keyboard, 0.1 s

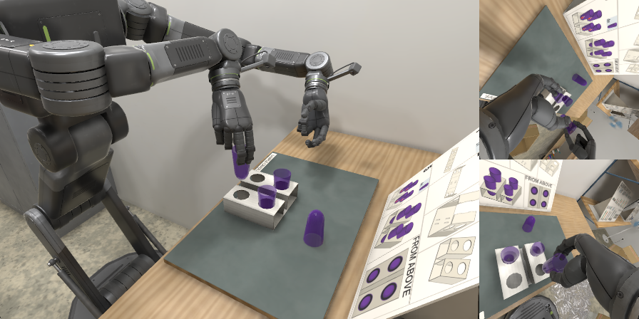R -6 342 593, 1 100 3, 21 3 -98, 32, tips 15 22 124, 25 69 125, 6 69 125, -10 43 56, -22 41 51. L 161 338 705, -52 0 -86, -29 -94 18, 56, tips 15 -12 124, 23 -82 126, 6 -83 126, -10 -40 66, -22 -40 59. Base. Camera 1359, -1 52 86, 100 3 0

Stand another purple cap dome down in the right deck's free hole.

R> f5 s1 x15
